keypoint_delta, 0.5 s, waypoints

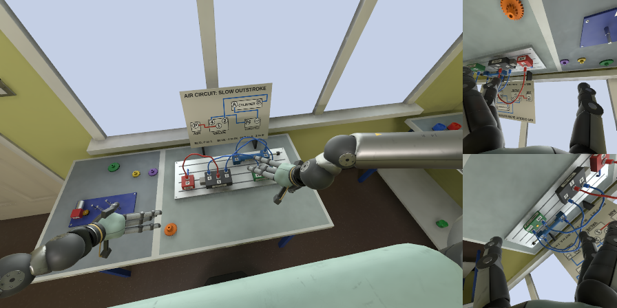R 159 589 348, -21 87 45, -82 -41 39, 126, tips 0 -76 145, 23 103 129, 0 74 147, -23 103 129. L -343 637 248, 18 71 69, -97 0 25, 126, tips 0 76 145, 23 -102 129, 0 -74 147, -23 -100 132. Base. Camera 840, 0 79 62, 100 0 0

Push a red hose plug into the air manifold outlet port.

R510507499503499504499501498t500500500i500500500m500499500r500500500 L499500500500500501500500501t500499500i500500500m500501500r500496496 B500500500
